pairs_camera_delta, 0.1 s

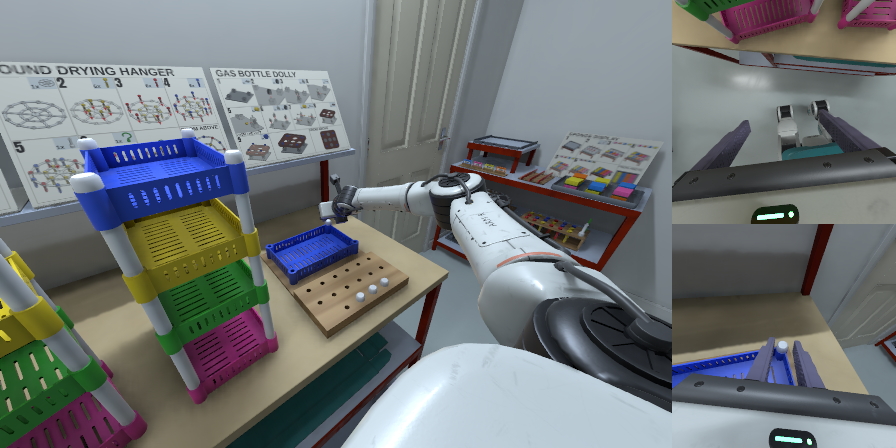R -23 -26 919, -24 16 96, 95 -15 26, 34. L -237 282 108, 0 87 50, 63 -39 67, 128. Base. Head -51 30. Camera 529, 0 -87 -50

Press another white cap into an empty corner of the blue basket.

R: position x=+10 y=-7 z=-41 rotation rx=-0.5 ry=-1.7 rz=-1.0 | L: position x=+0 y=+0 z=+0 rotation rx=+0.0 ry=+0.0 rz=+0.0 | base forward=+0 left=+0 turn_left=+0.0
